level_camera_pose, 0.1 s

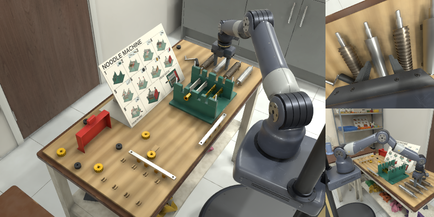R 313 1006 1389, 0 100 0, 81 0 -59, 54. Base. Camera 1791, 1 69 73, 100 -1 0
R578752597500600500581500441054 B500500500

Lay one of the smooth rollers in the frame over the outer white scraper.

R578751597500600500581500442054
